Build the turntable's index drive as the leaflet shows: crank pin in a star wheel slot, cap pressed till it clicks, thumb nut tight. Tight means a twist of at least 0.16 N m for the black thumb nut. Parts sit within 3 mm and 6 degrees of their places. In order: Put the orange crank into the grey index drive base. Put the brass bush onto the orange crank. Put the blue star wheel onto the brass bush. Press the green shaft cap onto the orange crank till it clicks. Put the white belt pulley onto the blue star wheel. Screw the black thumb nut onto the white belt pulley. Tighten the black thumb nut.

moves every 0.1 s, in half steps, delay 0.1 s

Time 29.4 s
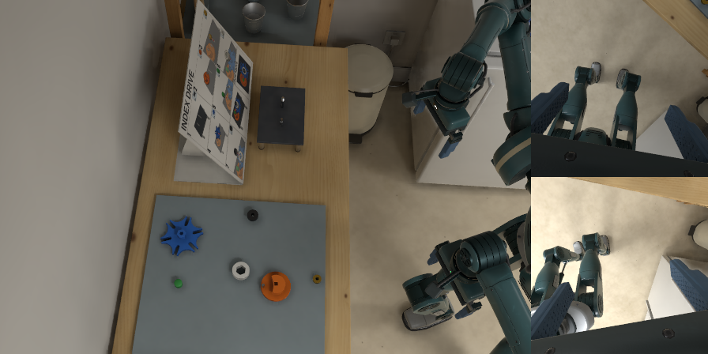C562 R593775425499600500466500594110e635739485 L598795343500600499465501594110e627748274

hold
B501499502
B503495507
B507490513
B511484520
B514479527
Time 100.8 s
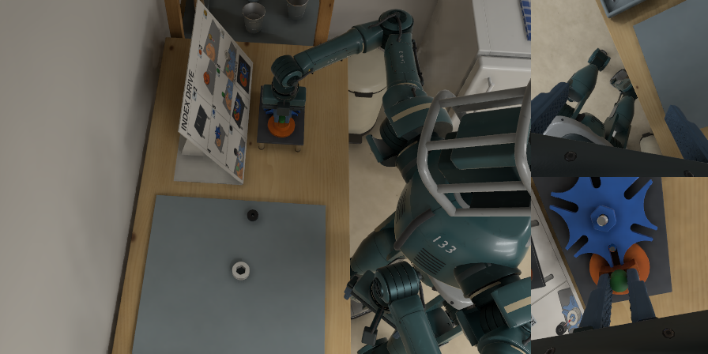C562 R516842476500600502600500494018e585784506 L559795329501600500423501564110e584746259

R500508502e502508500
R500512502
R500514502
R500516502
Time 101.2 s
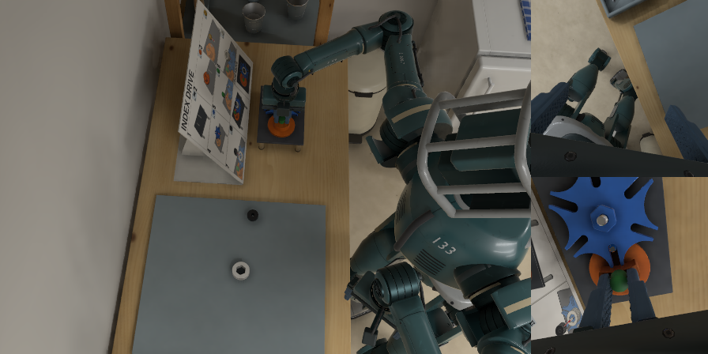C562 R516842476499600502600501494018e585785506 L559795329501600500423501564110e584747259

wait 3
R500512502
R500508502
R500504502
R500502502
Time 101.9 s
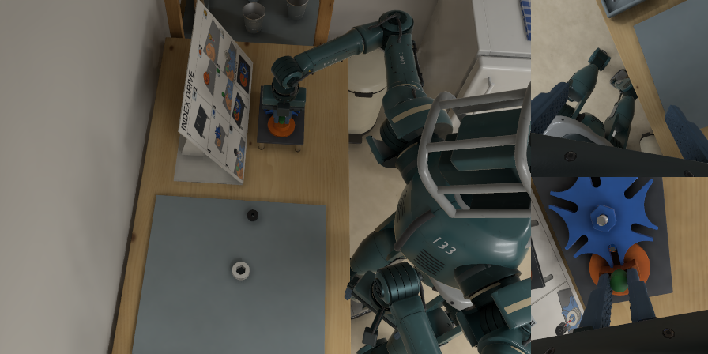C562 R516842476499600502600501494018e584784506 L559795329501600500423501564110e584747259

R500498502
R500494502
hold
hold
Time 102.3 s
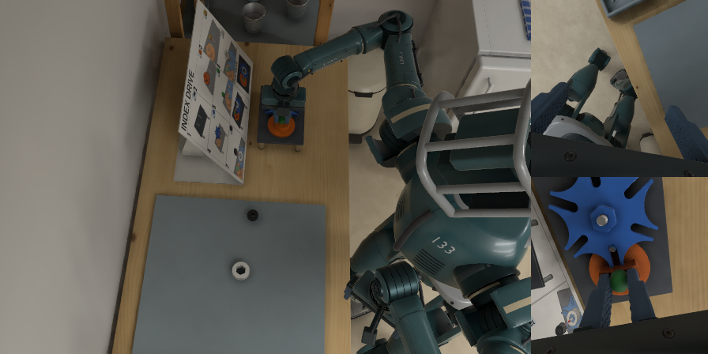C562 R516842476500600502600500494018e585784506 L559795329501600500423501564110e584747259

hold
hold
R500492502
R500486502
R500482502
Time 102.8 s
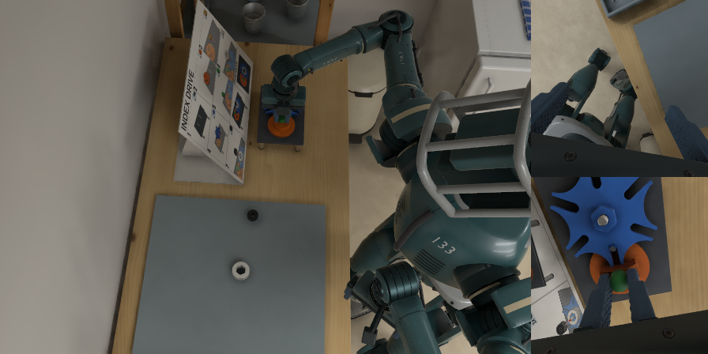C562 R516841476500600501600500494018e585784506 L559795329501600500423501564110e584747259

R502484502
R500490500
R500496500
hold
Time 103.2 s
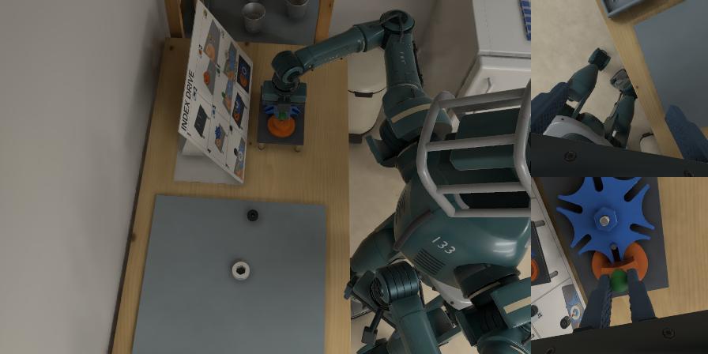C562 R516838477500600502600500494018e585784506 L559795329501600500423501564110e584747259

hold
R502504500
R502508500
R500512500
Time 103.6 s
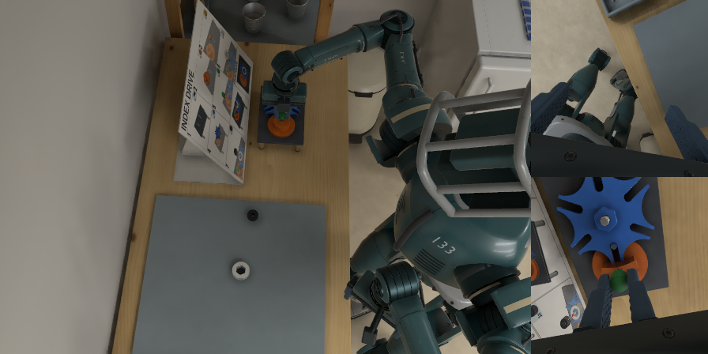C562 R516838477500600502600500494018e585784506 L559795329501600500423501564110e584747259

R500512500
R500512500
R500512500
R500516500
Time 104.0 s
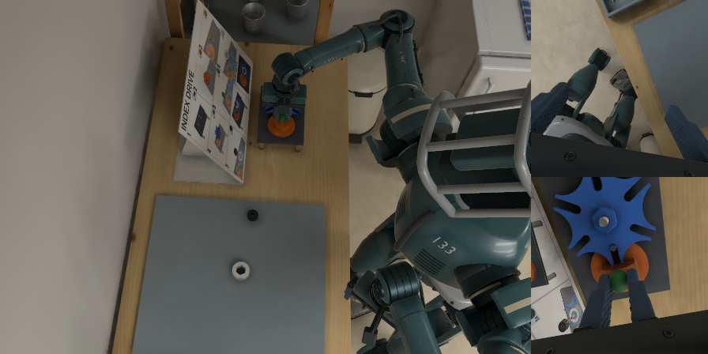C562 R516840477499600502600501494018e585784506 L559795329501600500423501564110e584747259

R500520500e498506498
R500520500498500498500
hold
hold
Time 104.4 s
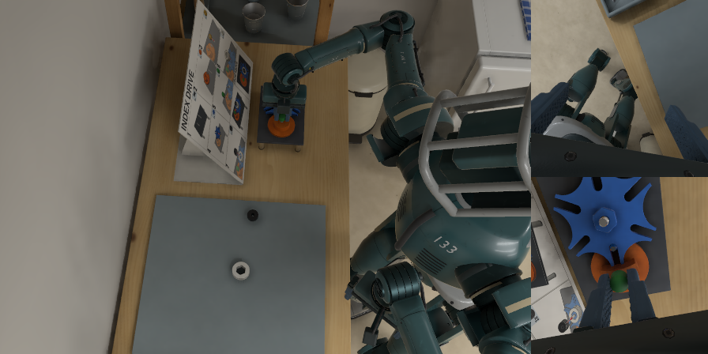C562 R516841476500600501600500494018e585784506 L559795329501600500423501564110e584746259

hold
R500502502500500500515
R500502502500500500512
hold
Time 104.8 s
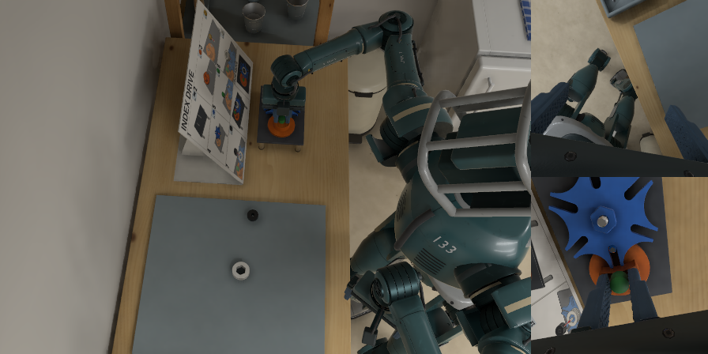C562 R516842477500600501600500494025e585785506 L559795329501600500423501564110e584746259

hold
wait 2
R500490500
R502482498
R502476498
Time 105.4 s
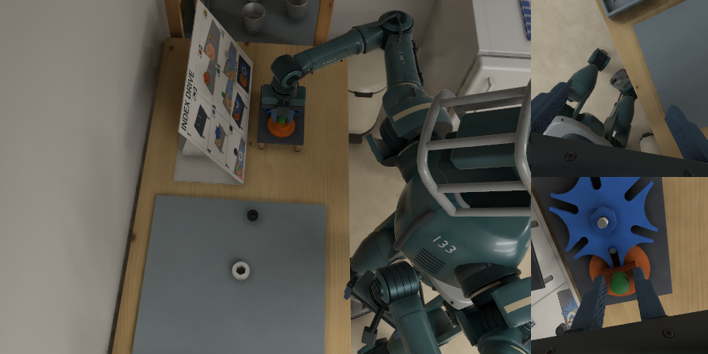C562 R516842477500600501600500494030e585784506 L559795329501600500423501564110e584746259

R500478500
R500486500
hold
R500500500
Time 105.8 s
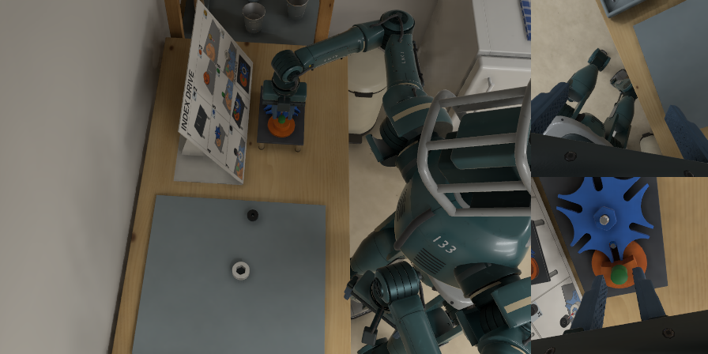C562 R516838477500600501600500494030e585784506 L559795329501600500423501564110e584746259

hold
R500500500500500500470
R500500500
hold
hold
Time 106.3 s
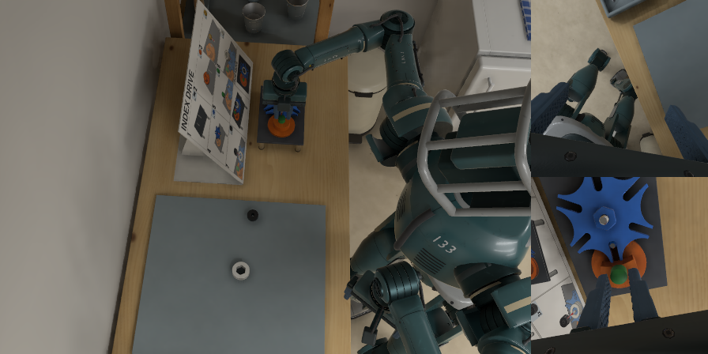C562 R516837477500600501600500494017e585784506 L559795329501600500423501564110e584746259

hold
hold
hold
hold
R500504500
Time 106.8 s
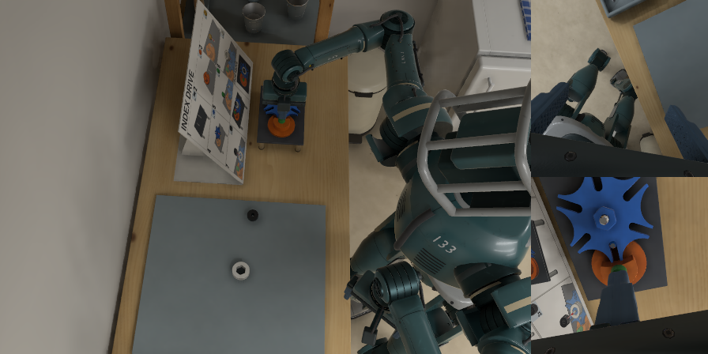C562 R516837477500600501600500494000e585784506 L559795329501600500423501564110e584746259

R500508500
R500510500
R500510500
R500508500
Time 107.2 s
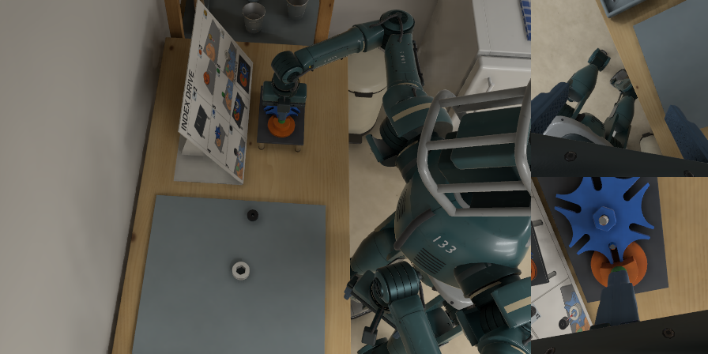C562 R516839477500600501600500494000e585784506 L559795329501600500423501564110e584746259

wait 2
R500512500
R498516500
R498518500
R498520500
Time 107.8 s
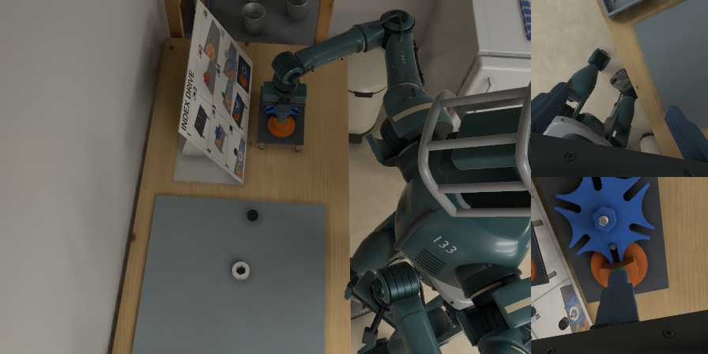C562 R516839477500600501600500494000e585784506 L559795329500600500423500564110e584746259

R498524500e500508500
R498528500
hold
hold
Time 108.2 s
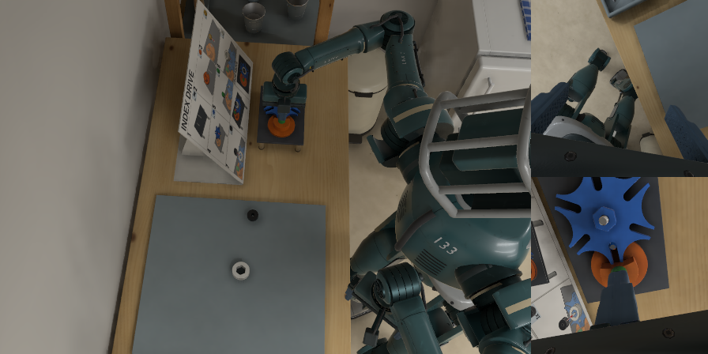C562 R516839477499600502600501494000e585785506 L559795329500600500423500564110e584747259

hold
R498522500
R498516500
R498508500
R498502500500500500514
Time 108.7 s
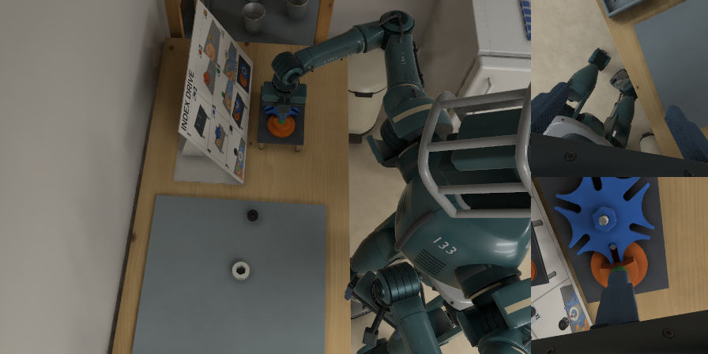C562 R516839477500600502600500494000e584785506 L559795329500600500423501564110e584747259

R498496500500500500512
R498490500
hold
R500496498
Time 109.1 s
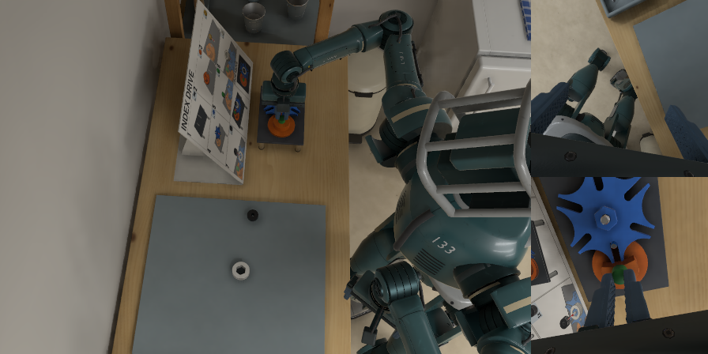C562 R516838477500600502600500494012e584784506 L559795329501600500423501564110e584747259

hold
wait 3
R500500500500500500518
hold
hold
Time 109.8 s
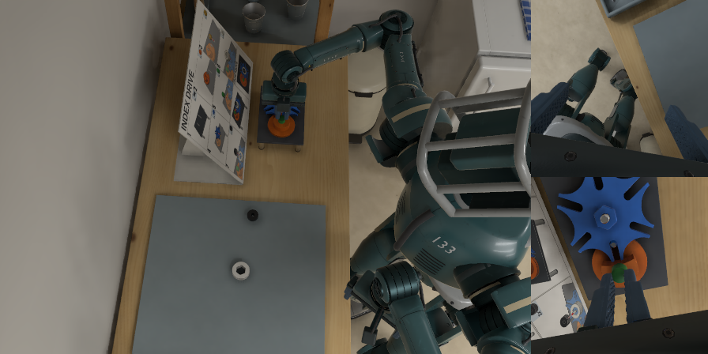C562 R516837476500600501600500494017e584784506 L559795329501600500423501564110e584747259

hold
hold
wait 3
R500510500500500500503
R500518500500500500496
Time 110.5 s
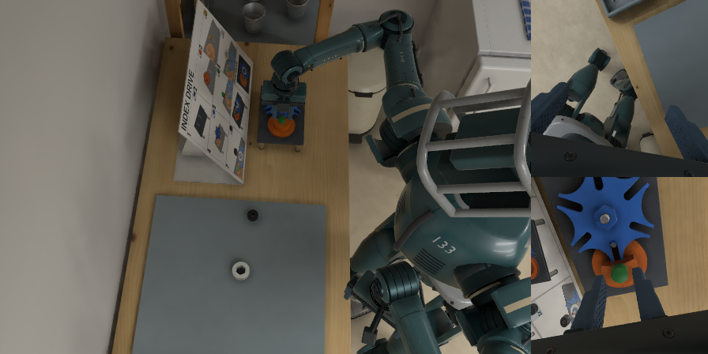C562 R516837476500600501600500494030e584784506 L559795329501600500423501564110e584747259

R500522500
R498520502
R500512502
R500504500
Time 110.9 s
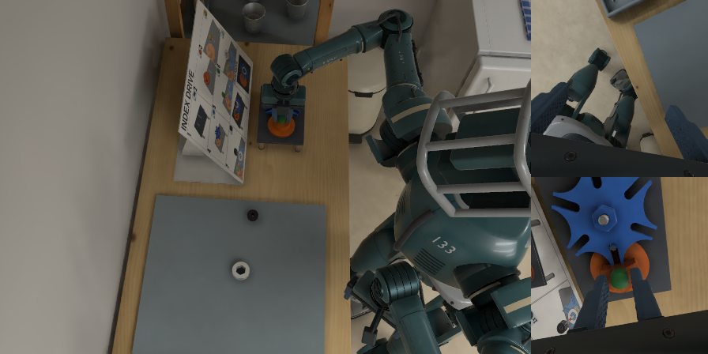C562 R516841476500600501600500494026e584784506 L559795329501600500423501564110e584747259

hold
hold
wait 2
R500500500500500500497
R500500500500500500496
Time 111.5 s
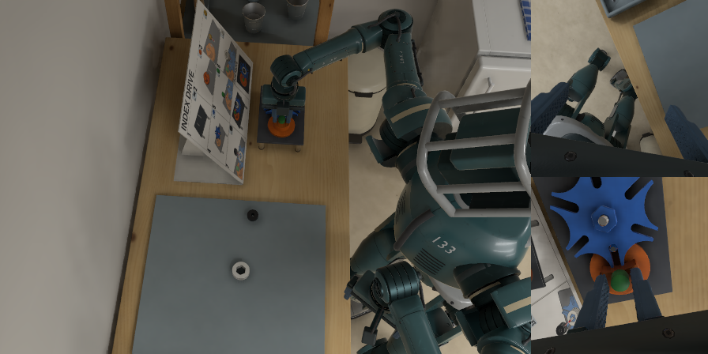C562 R516842476500600501600500494026e584784506 L559795329501600500423501564110e584747259

hold
R500500500500500500497
hold
R500500500500500500497
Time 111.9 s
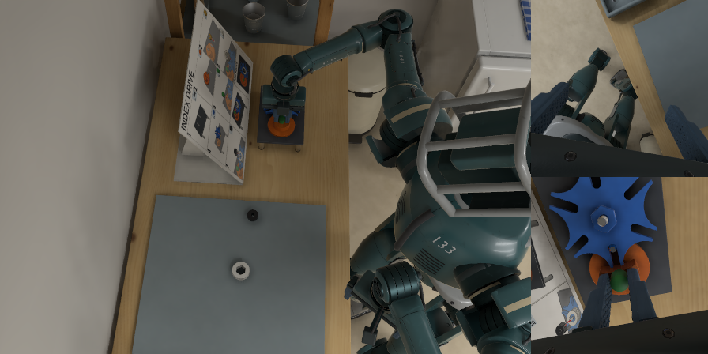C562 R516842476500600501600500494019e584784506 L559795329501600500423501564110e584747259

hold
hold
R500500500500500500496
R498500500500500500508
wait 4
R500498500
R498496500
R500494500
R500492500e502508498
hold
R500496500
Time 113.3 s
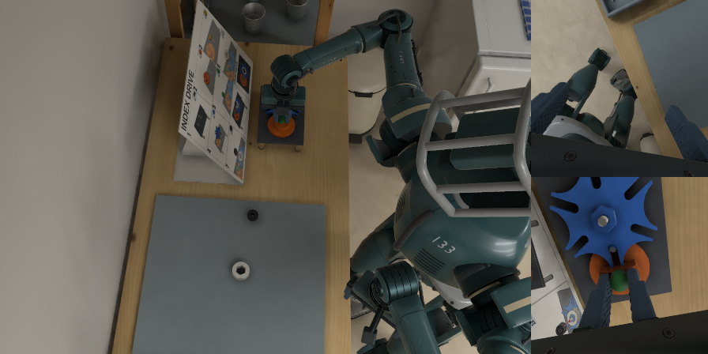C562 R516841476500600501600500494019e584784506 L559795329501600500423501564110e584746259

hold
hold
R500494500500500500490
R500488500
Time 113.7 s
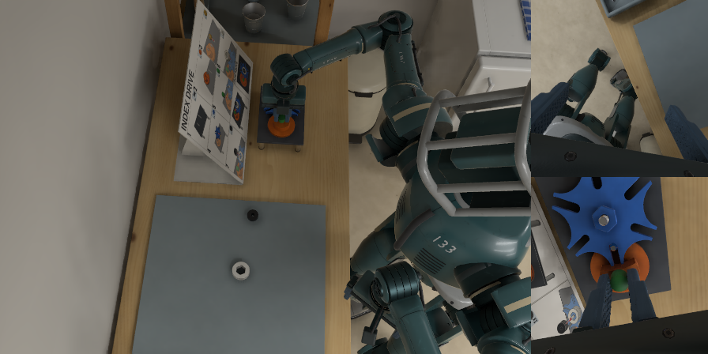C562 R516841476500600501600500494019e584785506 L559795329501600500423501564110e584746259

R500480500
R500474500
R500470500
R500470500
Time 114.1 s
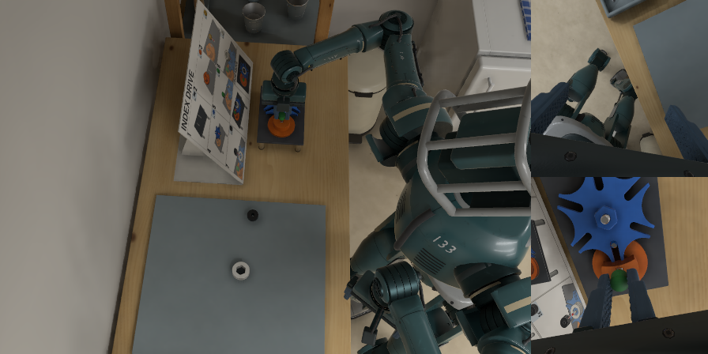C562 R516837477500600501600500494018e584784506 L559795329501600500423501564110e584746259

R500474500
R500478500
R500484500
R500490500
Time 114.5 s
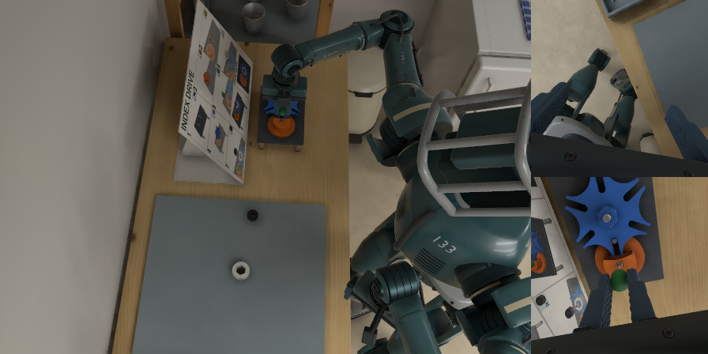C562 R516831477500600501600500494018e584784506 L559795329501600500423501564110e584746259

R500496500
hold
hold
R500506500
R500514500e502508500
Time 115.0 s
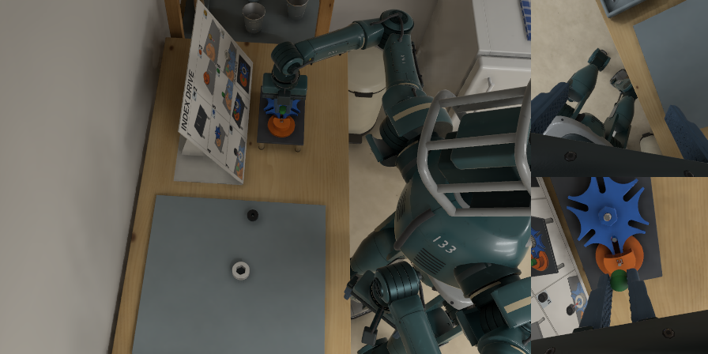C562 R516830477500600501600500494018e584784506 L559795329501600500423501564110e584746259

R500524500
R500530500
R500528500
R500522500
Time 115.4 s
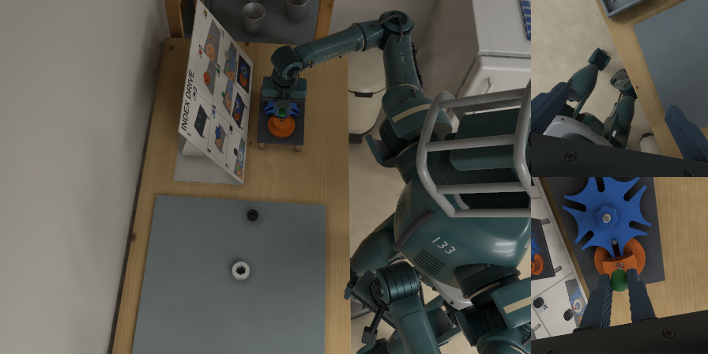C562 R516834476500600501600500494018e584785506 L559795329501600500423501564110e584747259

R500514500
R500510500
hold
hold
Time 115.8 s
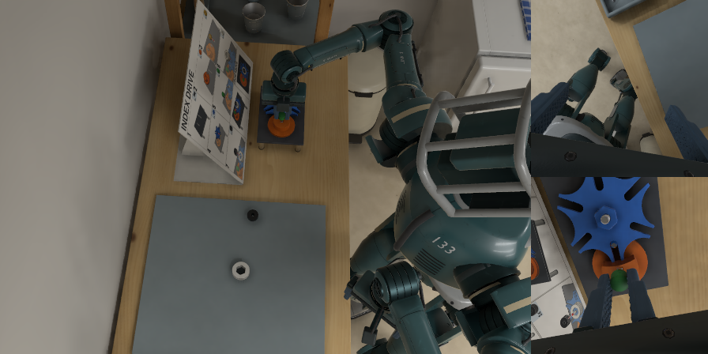C562 R516838476500600501600500494018e584784506 L559795329501600500423501564110e584747259

hold
R500504500
R500506500
R500508500
